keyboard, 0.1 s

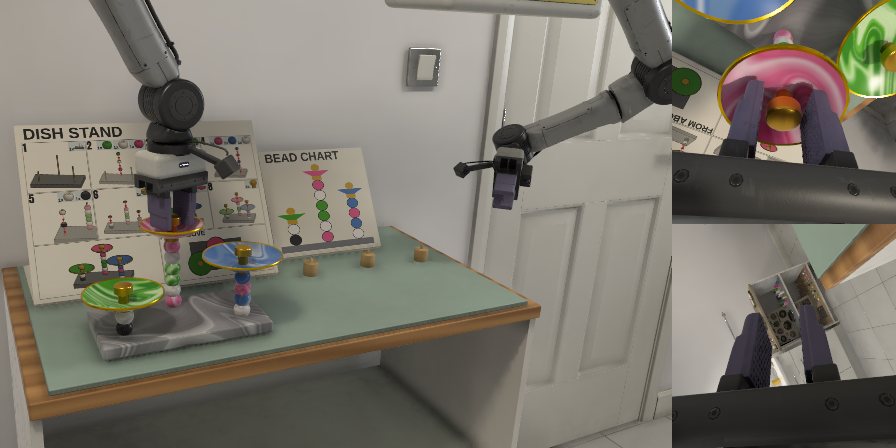R 352 334 1342, -26 44 -86, 13 90 42, 26. L -229 310 1004, 0 100 0, -61 0 -79, 33. Base. Camera 1304, 2 29 96, 100 -5 0

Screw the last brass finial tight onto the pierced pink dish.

L> q8
